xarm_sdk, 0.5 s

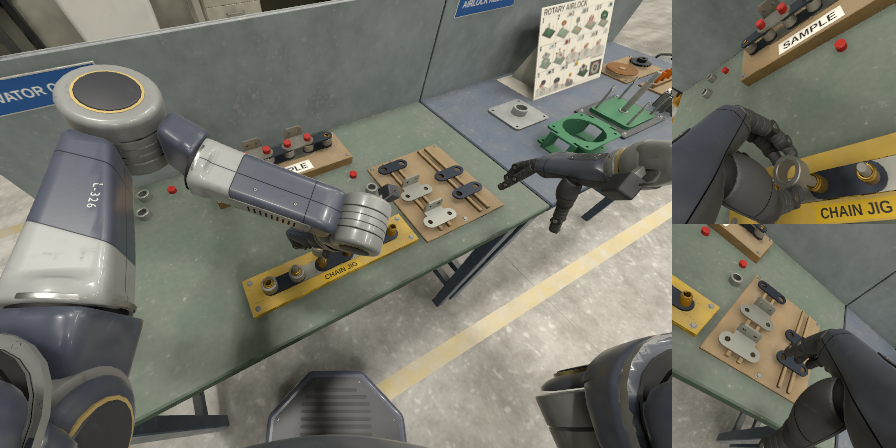R 432 -369 1042, 0 0 -100, 90 43 0, 96, tips 15 -12 123, 21 106 124, 4 106 125, -13 107 122, -28 104 102. L 396 35 949, 0 1 -100, -72 -69 0, 25, tips 14 -24 124, 25 -65 126, 5 -65 125, -10 -42 56, -22 -42 51. Base. Head 0 54. Camera 106 -2 1434, 58 0 -81, 0 -100 0
right.set_servo_cartesian([432.0, -369.4, 1042.3, 179.9, 0.0, 115.5])
right.set_gripper_position(850)
right.move_thumb(15.0, -12.0, 123.1)
right.move_index(21.1, 105.6, 124.2)
right.move_middle(4.0, 106.3, 125.3)
right.move_ring(-12.5, 106.7, 121.6)
right.move_little(-28.1, 104.4, 102.2)
left.set_servo_cartesian([395.8, 35.0, 949.0, -179.8, 0.3, -46.1])
left.set_gripper_position(224)
left.move_thumb(14.4, -24.4, 124.2)
left.move_index(24.6, -64.7, 125.8)
left.move_middle(5.3, -64.7, 124.9)
left.move_ring(-10.4, -42.1, 56.3)
left.move_little(-21.9, -41.5, 51.3)
base.move(0.0, 0.0, 0.0)
head.move(0.0, 54.3)

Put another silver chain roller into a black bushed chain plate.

right.set_servo_cartesian([431.9, -369.0, 1042.0, 179.9, 0.1, 115.5])
left.set_servo_cartesian([396.1, 29.7, 939.6, -180.1, 0.0, -46.6])
left.set_gripper_position(95)
left.move_thumb(17.4, -49.6, 116.2)
left.move_index(21.9, -49.9, 120.8)
left.move_middle(5.3, -53.5, 120.3)
left.move_ring(-10.2, -41.9, 56.4)
left.move_little(-21.3, -40.7, 51.9)
base.move(0.0, 0.1, 0.0)
